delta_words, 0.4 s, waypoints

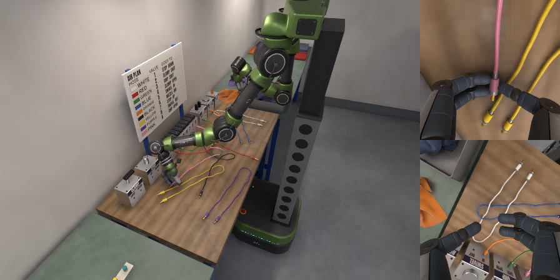R 188 769 1519, 18 98 3, 19 -1 -98, 26, tips 0 -22 129, 12 21 130, -12 21 130. L -225 966 846, 1 100 -3, 77 -2 -64, 10, tips 0 20 129, 12 -8 131, -12 -7 131. Base. Camera 969, -2 62 78, 100 3 0

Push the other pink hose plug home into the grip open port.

R right 0t500500500i500500500m500500500 L right 10 up 71 away 31 cw 13 tipleft 12 close 10t500484491i500510494m500510494 B500500500
